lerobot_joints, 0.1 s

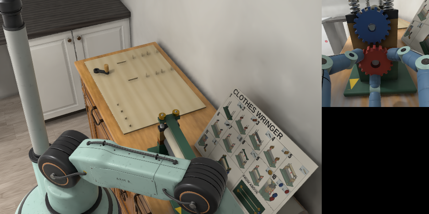R joints 49 70 89 49 104 -43, 346 -145 87, 10 100 0, 81 -8 -58, 38, tips 0 -27 145, 24 13 146, -24 13 145. Torso joints 322. Base. Camera -49 -653 1061, 33 67 -67, 90 -44 1
{"j1.pos": 49.0, "j2.pos": 69.9, "j3.pos": 89.2, "j4.pos": 48.5, "j5.pos": 104.5, "j6.pos": -42.9, "grip.pos": 27, "thumb_x.pos": 0.0, "thumb_y.pos": -26.6, "thumb_z.pos": 145.5, "index_x.pos": 23.8, "index_y.pos": 13.2, "index_z.pos": 145.7, "middle_x.pos": -23.6, "middle_y.pos": 12.8, "middle_z.pos": 145.1, "t1.pos": 321.6, "forward.pos": 0.0, "left.pos": 0.0, "turn_left.pos": 0.0}

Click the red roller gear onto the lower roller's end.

{"j1.pos": 48.8, "j2.pos": 69.7, "j3.pos": 89.8, "j4.pos": 48.9, "j5.pos": 104.1, "j6.pos": -43.1, "grip.pos": 16, "thumb_x.pos": -1.0, "thumb_y.pos": 1.4, "thumb_z.pos": 131.5, "index_x.pos": -7.2, "index_y.pos": -6.0, "index_z.pos": 126.7, "middle_x.pos": 9.2, "middle_y.pos": -7.5, "middle_z.pos": 122.5, "t1.pos": 321.5, "forward.pos": 0.1, "left.pos": 0.0, "turn_left.pos": 0.0}
